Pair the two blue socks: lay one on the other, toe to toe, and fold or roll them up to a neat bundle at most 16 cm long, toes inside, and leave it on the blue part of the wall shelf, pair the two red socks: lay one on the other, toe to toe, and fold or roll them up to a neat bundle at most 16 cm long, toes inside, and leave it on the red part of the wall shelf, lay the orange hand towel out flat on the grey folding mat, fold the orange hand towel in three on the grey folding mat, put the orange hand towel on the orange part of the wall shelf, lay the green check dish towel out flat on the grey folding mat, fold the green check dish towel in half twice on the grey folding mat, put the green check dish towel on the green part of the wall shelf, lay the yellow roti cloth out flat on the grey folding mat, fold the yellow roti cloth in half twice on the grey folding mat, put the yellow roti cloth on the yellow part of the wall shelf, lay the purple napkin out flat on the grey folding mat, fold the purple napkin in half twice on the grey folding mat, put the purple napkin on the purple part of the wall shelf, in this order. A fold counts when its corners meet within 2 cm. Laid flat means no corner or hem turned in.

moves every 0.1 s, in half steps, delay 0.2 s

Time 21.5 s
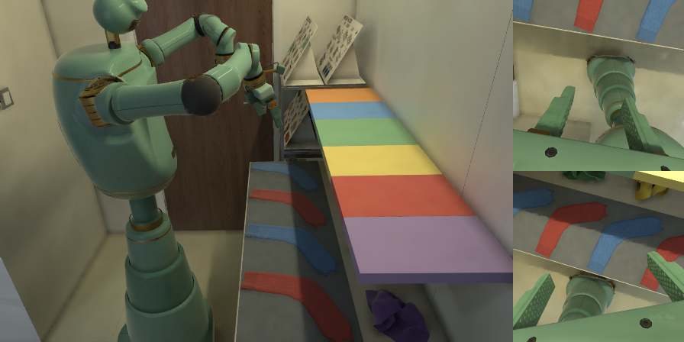C529 R507609539530594516545500411110e467563463 L469609597500600500491500400055e442552665

B510534495
B512541493
B514547492
B516553492
B517556491
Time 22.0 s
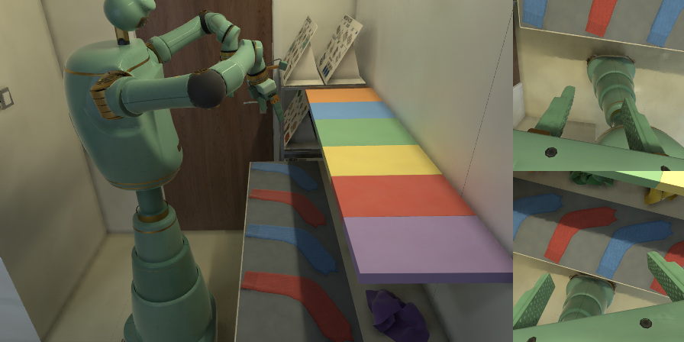C529 R511609558530594515543500410110e469563482 L474609616500600500488500401055e449552684

B518560491
B519562491
B519562490
B518561490
B517560491
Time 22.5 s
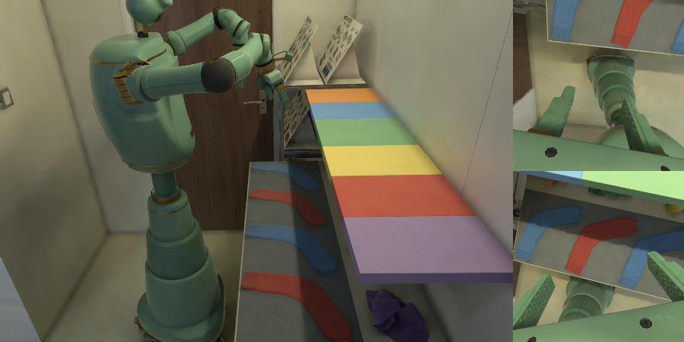C529 R518609588531594514540500408110e474563513 L484609647500600499485499401055e460552715

B516556492
B515550492
B514544493
B512539494
B509531495
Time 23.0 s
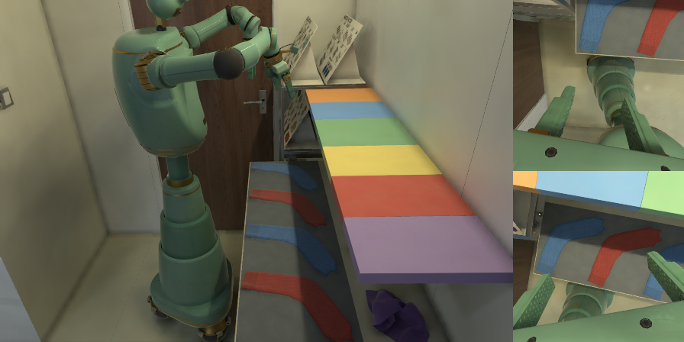C529 R525609612531594513537500407110e478563541 L492609673500600499482499402055e472552743

B507523496
R495498496 B504513498
B501505499
hold
hold
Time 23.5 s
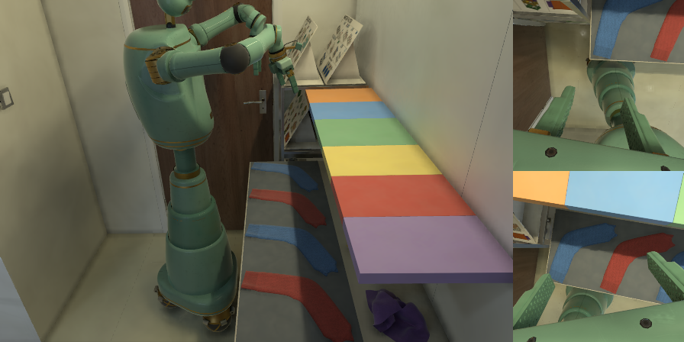C529 R528609623531594512536500407110e480563550 L497609685500600499480499402055e476552753

hold
hold
hold
R499504498 L499504498
R498512497e500510500 L498512497e499506498
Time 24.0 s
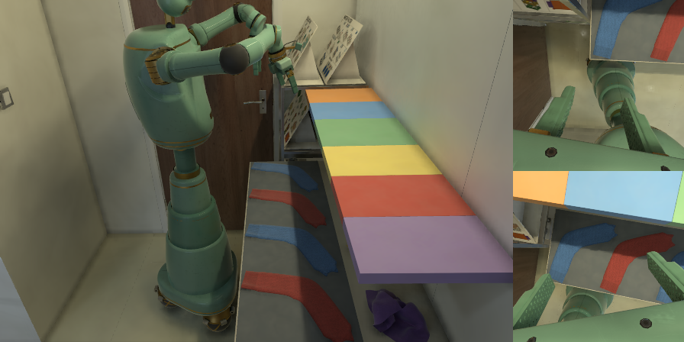C529 R528609623531594512536500407110e480563550 L496609684500600499480499402055e476552753

R499522498e500520500 L499522498e496512498
R501530502e502528499 L500530503e497520500
R501536502e502532499 L501536502e500526500
R498542501e502538499 L500542500e502532499
R499548498e503542498 L499546498e502536499
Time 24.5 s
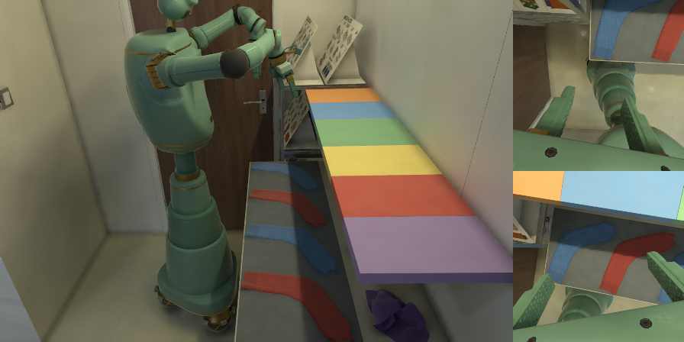C529 R528615623531594512536500407110e480569550 L496615684500600499480499402055e476556753

R499546498e503542498 L499544498e503536500
R500536500e503536498 L498538501e503534500
R500530500e503532500 L498532501e501530502
R498534501e503534500 L500534500e502532499
R498540501e504538499 L500540500e503536500
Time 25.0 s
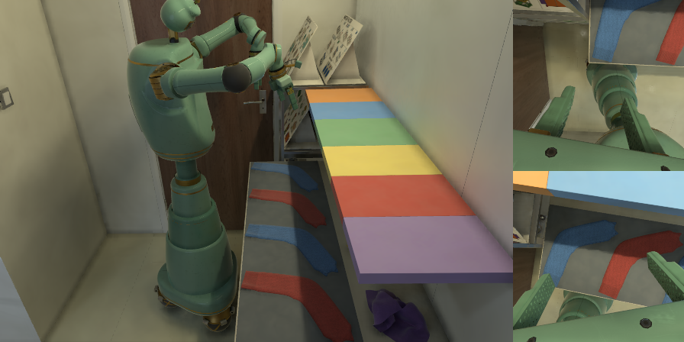C529 R528627622532594512536500407110e481580550 L496627684500600499480499402055e477566753

R500538500e504538499 L500538500e503534500
R500536500e504536499 L500536500e503532500
R498536501e504534499 L497536500e503532500
R497536500e504536499 L497536500e503534500
R499540498e506540498 L500540500e504538499
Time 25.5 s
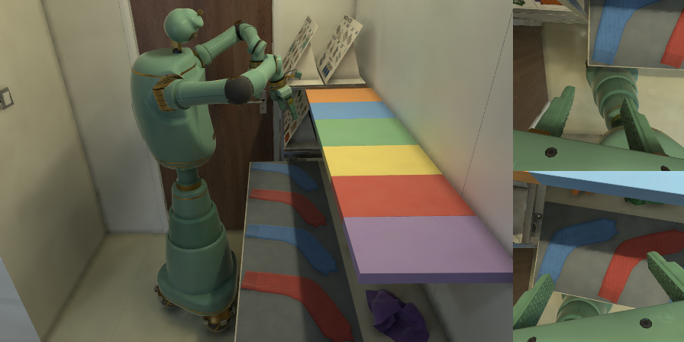C529 R528638623531594512536500407110e482590549 L497638684500600499480499402055e477575753

R500542500e506540498 L500542500e506540501
R500540500e506540498 L500540500e506538501
R500538500e506538498 L500536500e506536501
R500536500e506534498 L498536501e506534501
R500532500e506532498 L498532501e504530499
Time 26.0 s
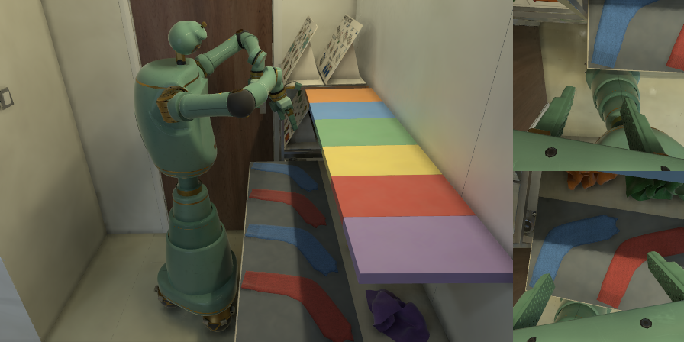C529 R528649622531594512536500407110e484601549 L497649684500600499480499402055e479586753

R500532500e506532498 L500532500e504530499
R497536500e506536498 L499536498e506534501
R497540500e508538497 L499540498e507538500
R500542500e509540499 L500542500e508540501
R500540500e509538499 L498540501e507536503
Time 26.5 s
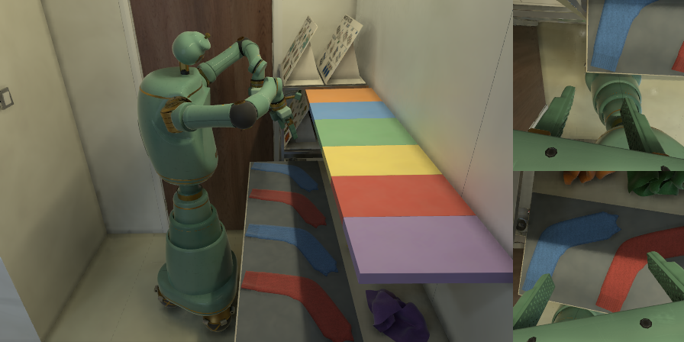C529 R528659622531594512536500407110e486611548 L497659684500600499480499402055e480595753

R498536501e509534499 L498536501e506532501
R497538500e509536499 L498538501e507534500
R499536498e508536497 L500536500e507534500
R500538500e510536497 L500538500e508536501
R498538501e509536499 L497538500e508534501
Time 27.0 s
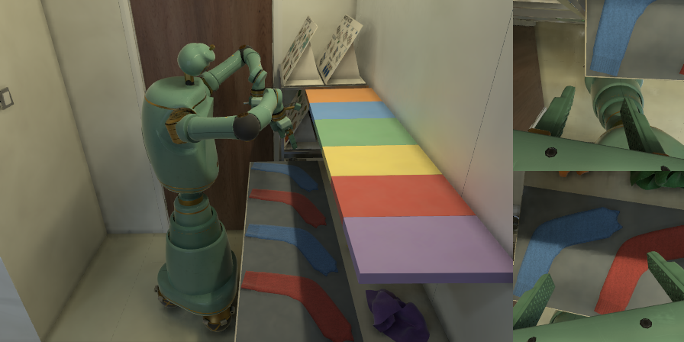C529 R528671622532594512536500407110e488621547 L497670684500600499480499402055e482605754

R498530501e508530497 L497532500e506528501
R497522500e508526497 L497522500e503524500
R497514500 L497514500
Re502504499 Le500504500
hold
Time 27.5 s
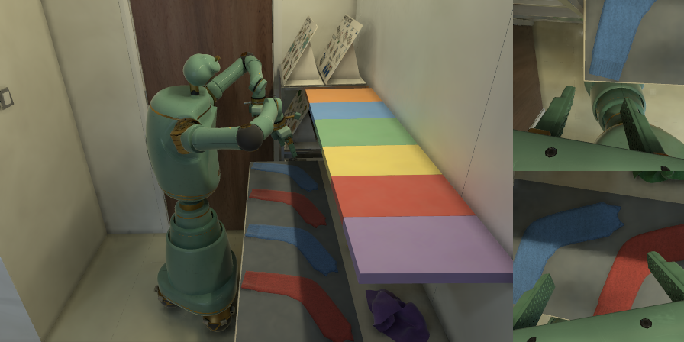C529 R528679622531594512536500407110e490628546 L497679684500600499480499402055e484612754

hold
R500500500 L500500500
hold
R500502500500500500490
R506518501498500501500 L496514498
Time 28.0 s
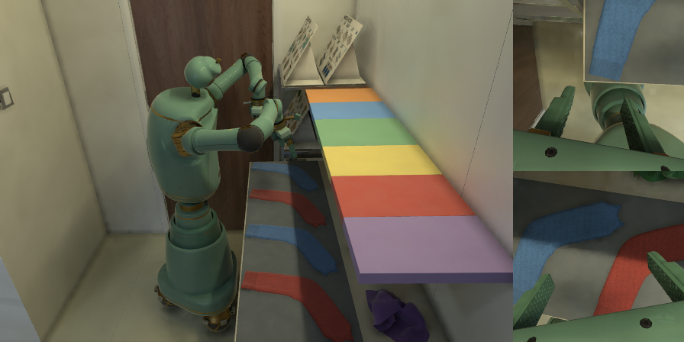C529 R528679622531594512536500407110e490628546 L496679684500600499480499402055e483612754

R517540503498500504482 L495532494
R525554504499500506500 L496544491
R528558505497500507485 L495550489500500500494
R529562506497500507500 L493556490
R533566508497500507485 L491560491
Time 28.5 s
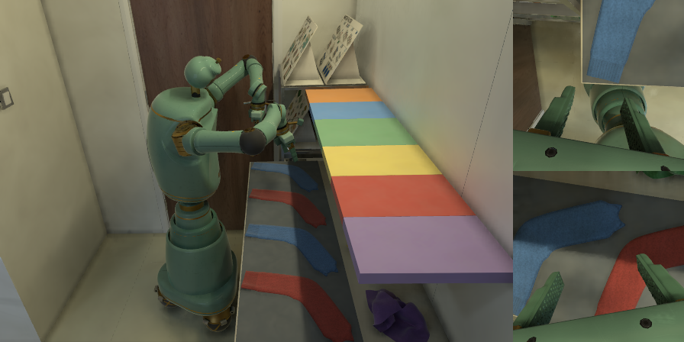C529 R532688623528595511536500407073e493634549 L496686682500600500480500402055e488616751

R537566508497500507500 L493562493
R539566506497500507488 L492564496500502500496
R540564504496502508500 L492564496
R538558502496502508500 L495564496
R536554502495500513500 L499564498
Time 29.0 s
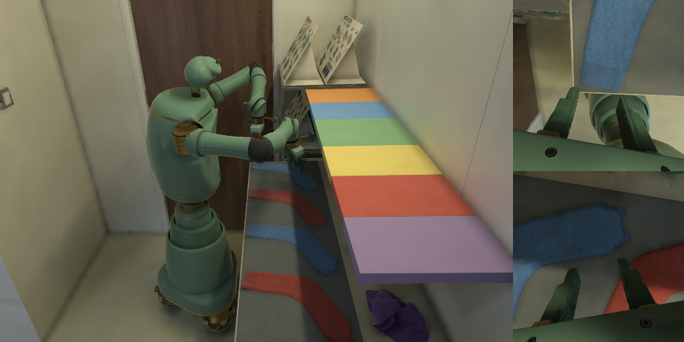C529 R544708625520598507535500406045e499646558 L493706680500600500479500402045e494626748

R531552502492500520500 L500562500
R530548503491500521500 L500558500
R527542503492500520500 L497550500
R516526501495500513500 L497532500
R506508501 L498510501
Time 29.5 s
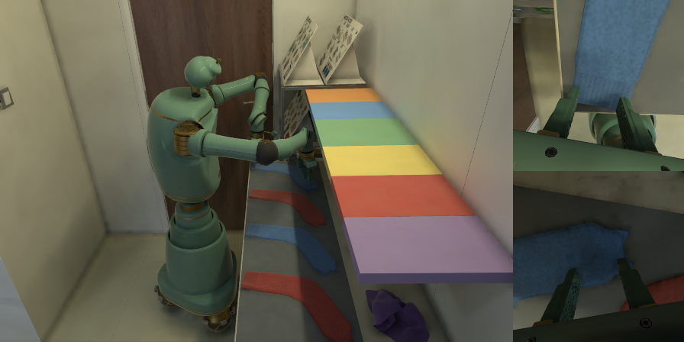C529 R553723626501600501535500406045e504654573 L493722680500600500479500402045e498638745

L498500501
hold
hold
hold
hold
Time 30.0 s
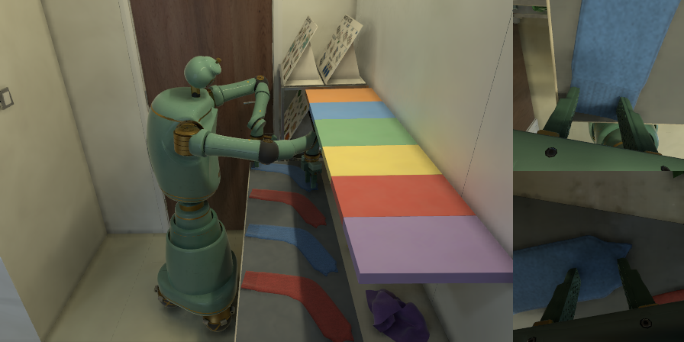C529 R553724626499600500535500406045e504655575 L493724680500600500479500402045e498639745

R497502500 L499502498
R498506501 L499504498
R500506500 L498504501
R500504500 L498504501
R497506500 L500504500
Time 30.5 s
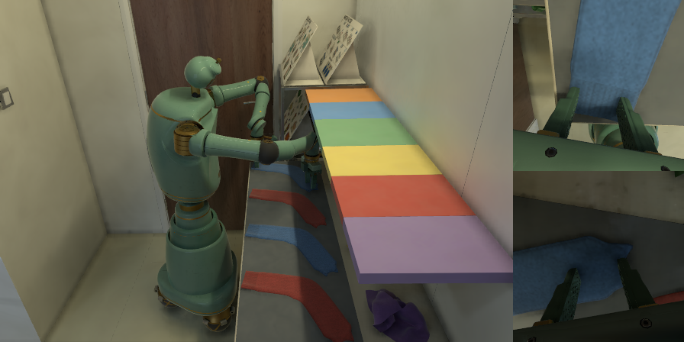C529 R553725626499600500535500406045e504656575 L493725680500600500479500402045e498640745

R497506500 L500504500
R500506500 L499504498
R500506500500500500493 L499504498500500500492
L500504500
L500504500
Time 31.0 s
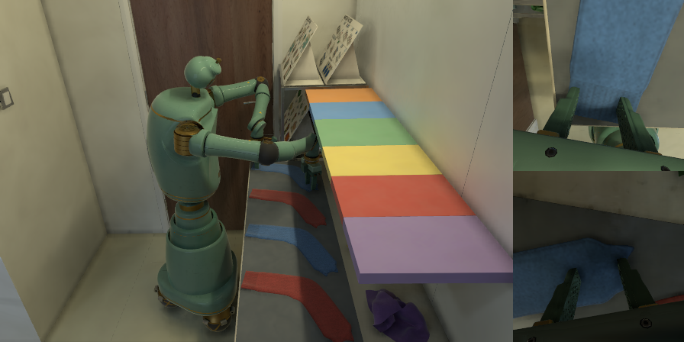C529 R553726626500600500535500406043e504656575 L493726680500600500479500402040e499641745

hold
R499506498500500500493 L498504501500500500494
hold
hold
hold
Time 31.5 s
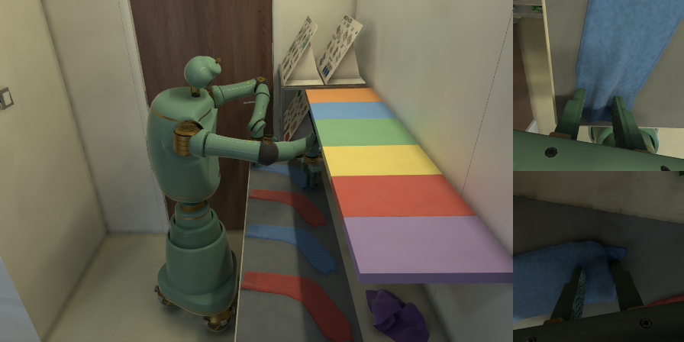C529 R553726626500600500535500406031e504656575 L493726680500600499479499402031e499641745

R499506498498500501494 L501504502500500500493
hold
R500504500
hold
R499506498499500498493 L500504503502500499494
hold
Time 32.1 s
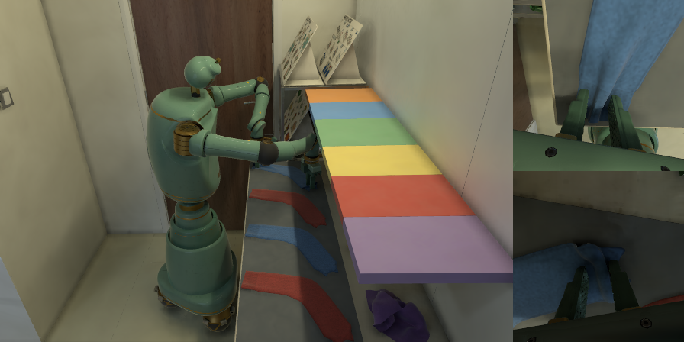C529 R553726626499600500535500406025e504656576 L493726680500600499479499402024e498641745

L500504500
hold
R500504497498500501493 L500504500501500502493
hold
R500506500500500500500
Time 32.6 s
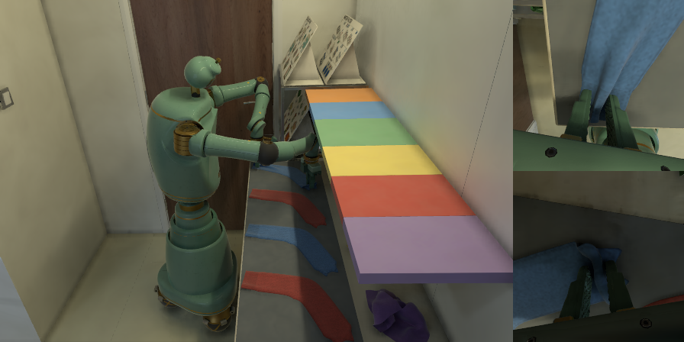C529 R553726626500600500535500406012e504656575 L493726680500600500479500402012e499641745

hold
R499506498500500500496 L500504503500500500496
hold
hold
L500504500
R500504497498500501495 L500504500500500500495
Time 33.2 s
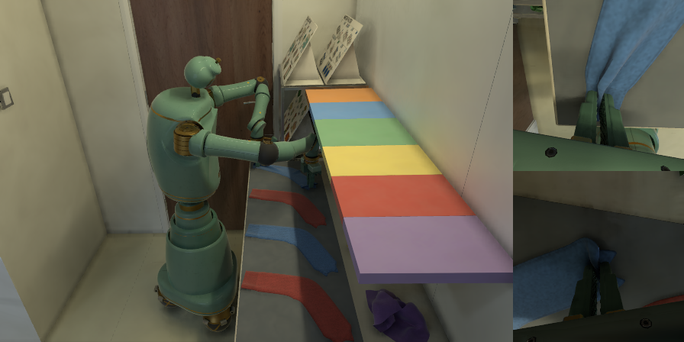C529 R553726626500600500535500407006e504656575 L493726680500600499479499402006e499641745

hold
R500506500
hold
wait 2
R504496502504500492500 L502496503
R509486506506500484500 L506488505
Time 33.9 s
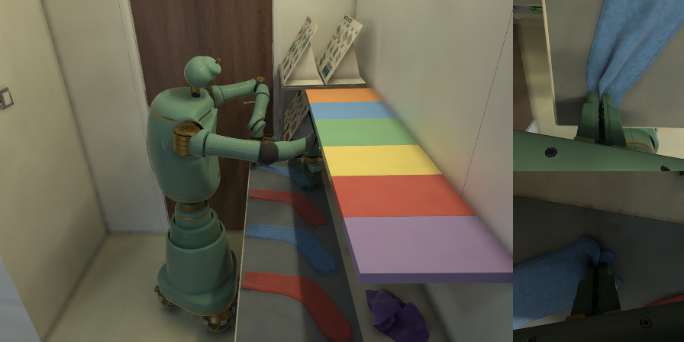C529 R553726626500600500535500407003e504656576 L493726680500600499479499402003e499641745

R513474508508500480500 L507478507
R513468511508500477500 L506472508
R511466509510500476500 L505468506503498500500
R512466506510500476500 L505464506
R509462506509500474500 L503460505
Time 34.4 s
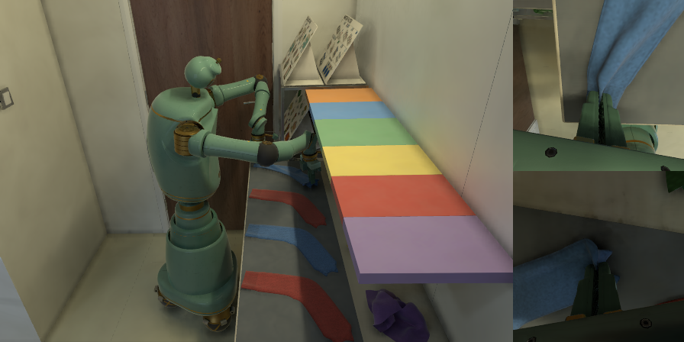C529 R556720628517598506535500406003e502654568 L495721681500600499480499402003e497636748

R506458508510500473500 L501458504
R503452508511500475500 L497456502
R503450505510500476500 L496454501
R502446503508500477500 L493450500
R498444504508500477500 L490448503
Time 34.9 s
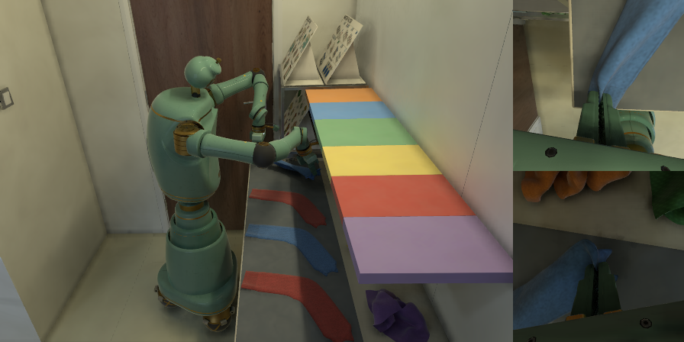C529 R558709630540590515535500406003e499650559 L496709682500600500480500402003e494628750

R494442505508498480500 L490448503
R491442501506500481500 L491446501
R490444500507500483500 L490446500
R488442501507500483500 L488448501
R489444498506500484500 L488452501
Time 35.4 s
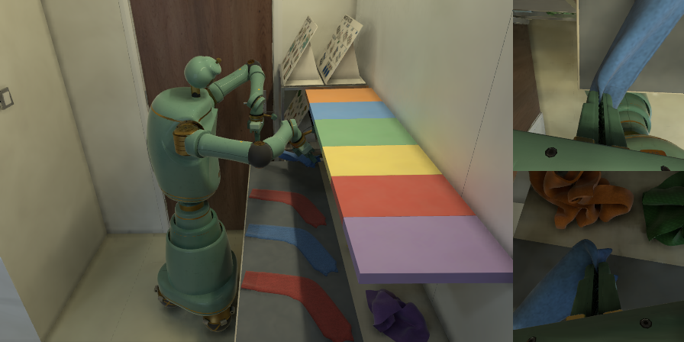C529 R557691631558578522535500406003e496646552 L493693683500600500480500402003e488617751

R490452500505500487500 L487458499
R494470499504500492500 L492476499
R497492500500500497500 L496492501
R500500500
L500500500
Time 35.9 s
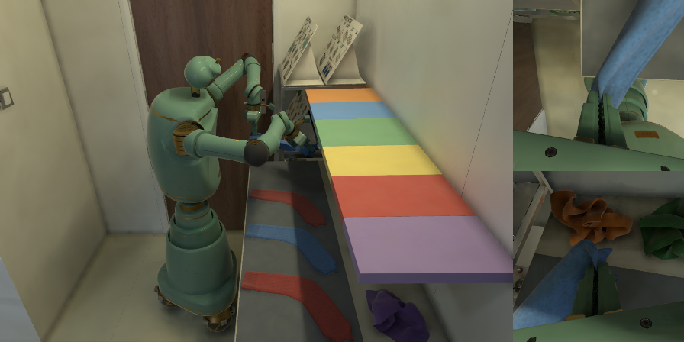C529 R555681631566571525535501406003e494643549 L491684683500600500480500402003e485611752

hold
hold
hold
hold
hold
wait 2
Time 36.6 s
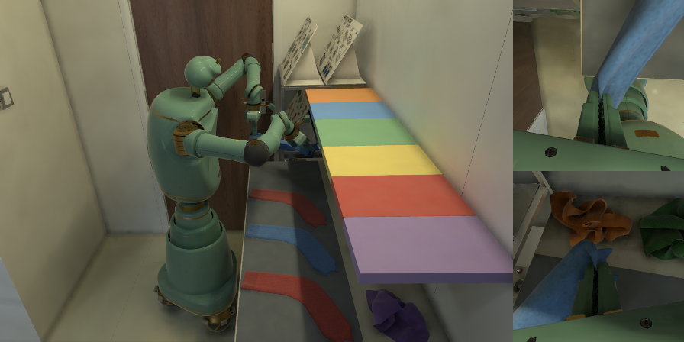C529 R555682631566571525535500406003e494643549 L491684683500600500480500402003e485612752

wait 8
B500498500
B500493500
B500487500
B499481500
B499475500
B499470500
B499465500
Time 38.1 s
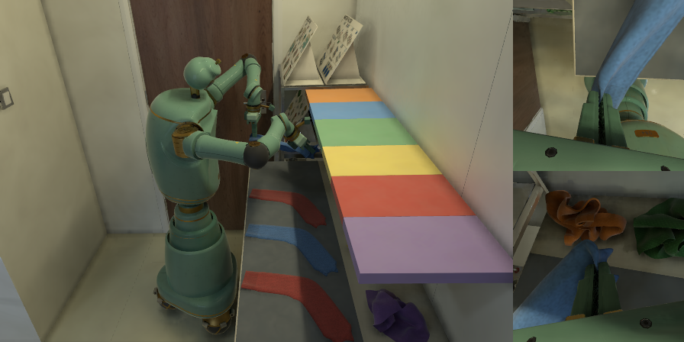C529 R555682624566571525535500406003e494643540 L490684676500600500480500402003e484612743

B499460500
B499455500
B498451500
B498448500
B498445500
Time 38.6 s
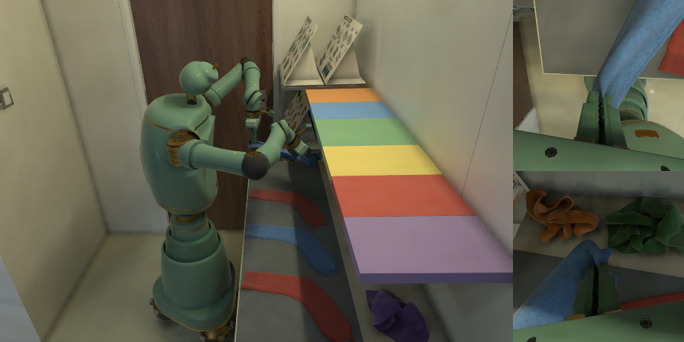C529 R554682602566571525535500406003e493643517 L490684654500600500480500402003e483612720

B498442500
B498441500
B498440500
B498440500
B498439500
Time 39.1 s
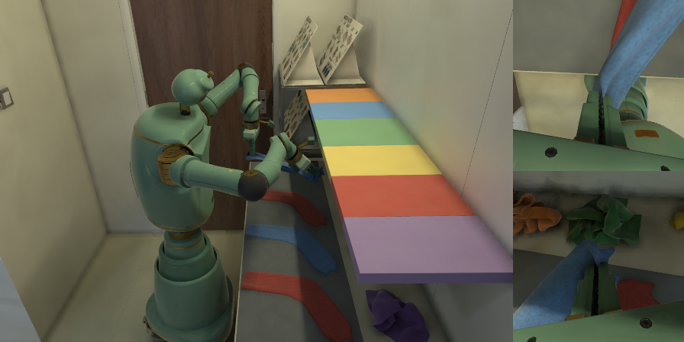C529 R553682570566571525535500406003e491643485 L488684622500600500480500402003e482612688

B498439500
B498441500
B499443500
B499445501
B498449500
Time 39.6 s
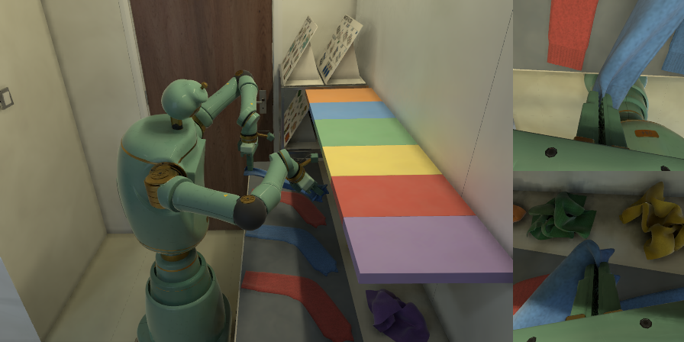C529 R551682533566571525535500406003e490643451 L487684585500600500480500402003e481611654

B498452500
R498498501 B499456500
B499460500
B499465500
B499470500
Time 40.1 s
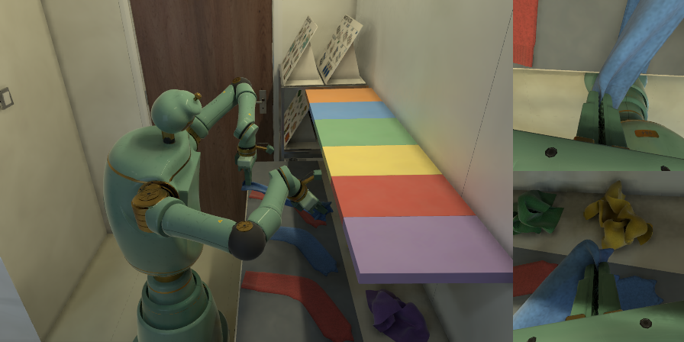C529 R550682510566571525535500406003e489643426 L486684562500600500480500402003e479611629

B499475500
B499481500
B500487500
B500494500
hold
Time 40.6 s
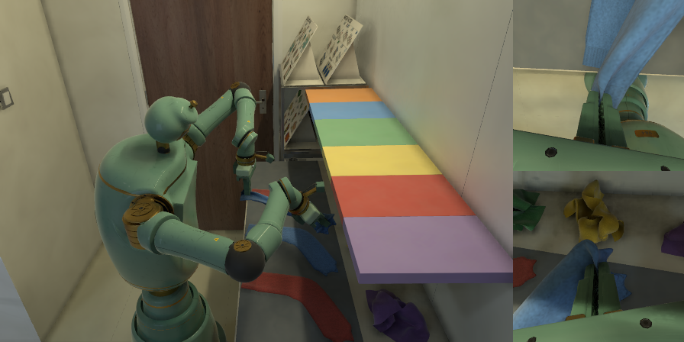C529 R550682495566571525535500406003e489643413 L485684547500600500480500402003e479611616

hold
hold
hold
hold
hold
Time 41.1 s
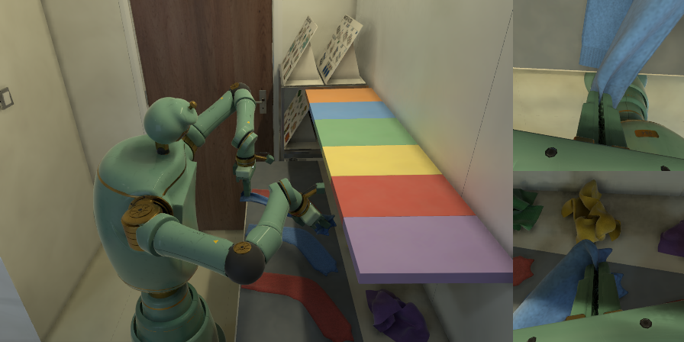C529 R550682495566571525535500406003e489643413 L485684547500600500480500402003e479612616

hold
hold
hold
hold
R513508515500500503500 L514508512
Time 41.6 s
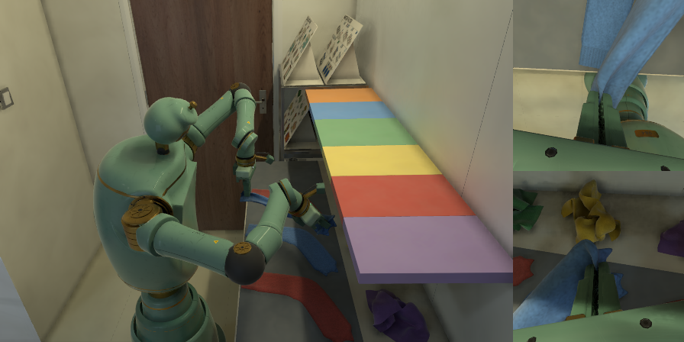C529 R550682495566571525535500406003e489643413 L485684547500600500480500402003e479612616

R527520527498500504500 L526518523
R534526534496500505500 L533524528500498500500
R533526533497500507500 L533524528
R530526528497500507500 L528524529
R527528525497500507500 L525526529
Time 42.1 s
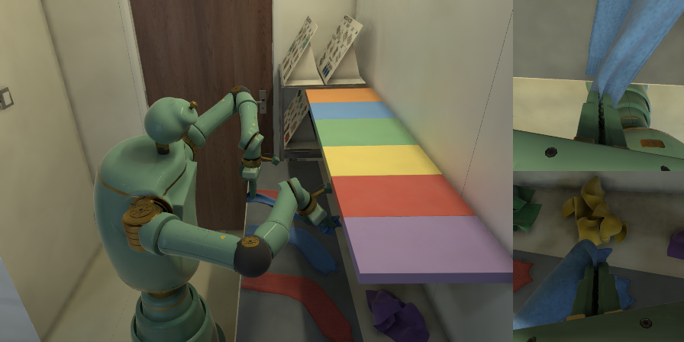C529 R557687502562575523535500406003e494645422 L492689552500600500481500402003e479617621

R525530524496500508500 L524528522500498500500
R524530522496500508500 L520528518
R521532519497500507500 L518528514499498498500
R517534517499500508500 L515530511
R512532513497500510500 L511530509502498499500
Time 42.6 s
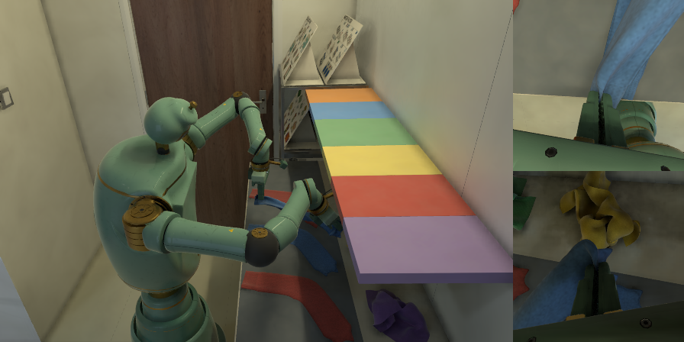C529 R564696508556580521535500406003e498649433 L498697558500600500482499402003e478624625

R510534510494500509500 L506532508
R503536505494500512500 L501532504500498500500
R496534501493500515500 L497532500
R487534492494500519500 L493532493
R478534484492500523500 L488530487
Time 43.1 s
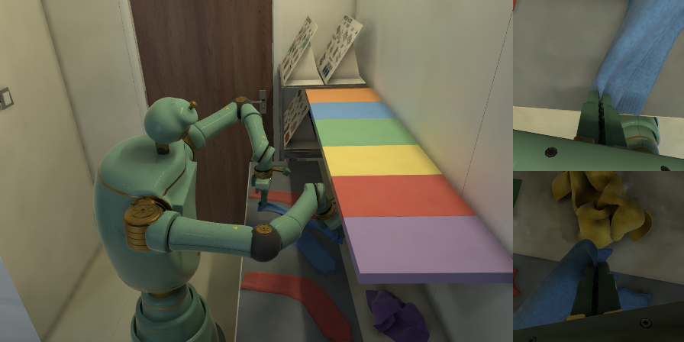C529 R566706510546587517535500406003e499653442 L500707560500600500484500401003e480630625

R475532476490500524500 L483530483
R473530475490498524500 L478532479
R473528475491498521500 L478530476
R474528474491500521500 L480526475
R475528476491500521500 L484524477
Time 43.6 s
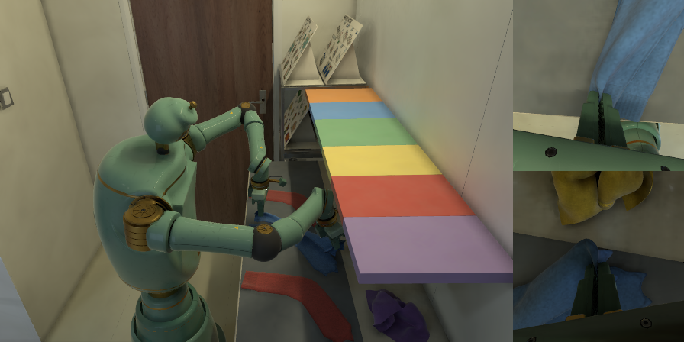C529 R559715505526596510536500407003e499655443 L496716555500600500483500401003e485634621

R475524479492500520500 L486524483
R479520481492500520500 L487520485
R482518481491500519500 L484516484
R484516484493500517500 L485514486
R483514487493502515500 L487512489
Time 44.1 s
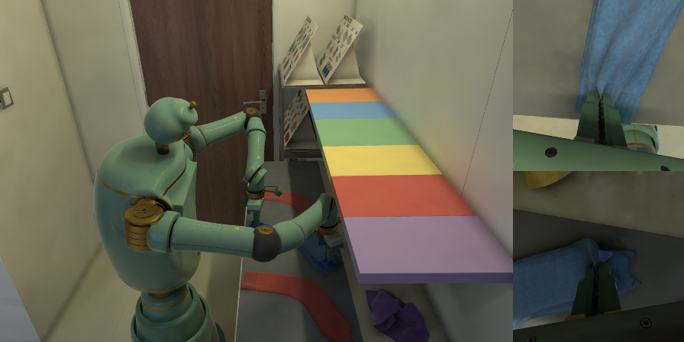C529 R553722499507600502536500407003e499657446 L492722550500600500483500401003e489638616

R490508493496500508500 L493506493
hold
R499500498500500500500
hold
hold
hold
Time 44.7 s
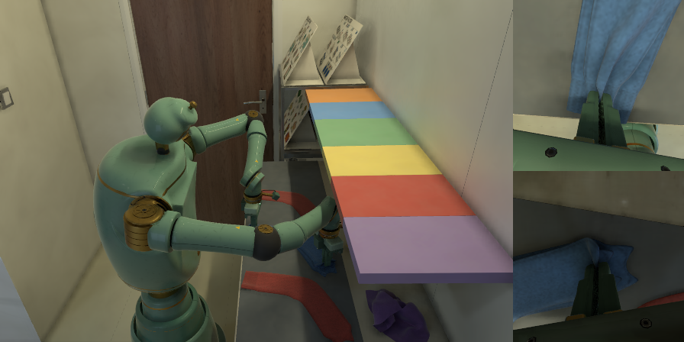C529 R551724497500600500535500406003e499658448 L490724548500600500483500401003e490639614

hold
R497496500
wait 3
R502502499 L498502501
R503504500 L498504501
R503504500 L498504501
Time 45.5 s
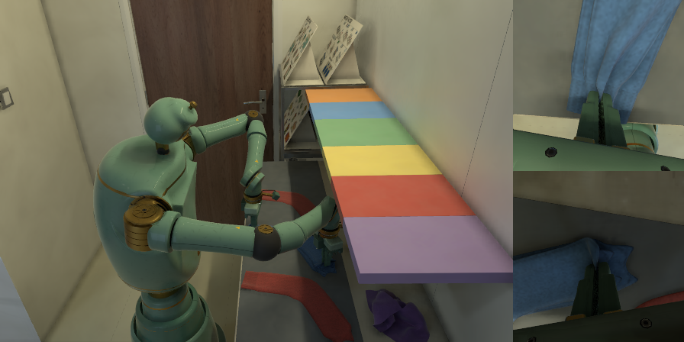C529 R551724497500600500535500406003e499658448 L490724548500600500483500401003e490639614

R500504500 L498504501
R500504500 L498506501
R502502499 L500506500
R502500499 L501504502
R502500499500500500514 L500504503500500500514
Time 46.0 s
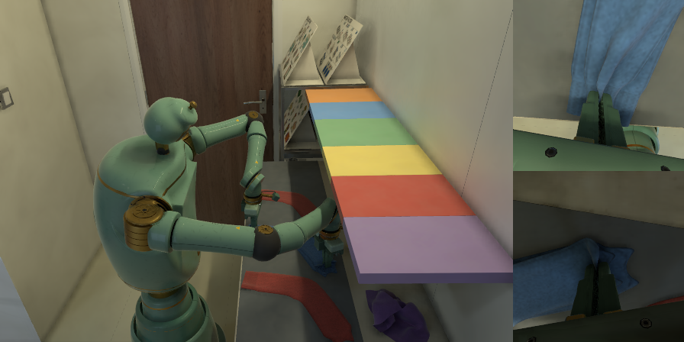C529 R552725497500600500536500407003e499659448 L490725548500600500483500401003e490640614

R502502499500500500509 L500504503500500500509
L498504501
hold
L498504501500500500497
hold
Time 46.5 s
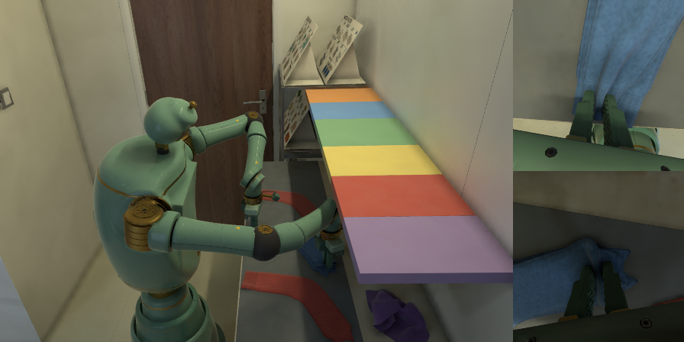C529 R552725496500600500535500407012e499659449 L490725549500600500484500401012e490641615

L498502501500500500503
hold
L500504500
R500500500
hold
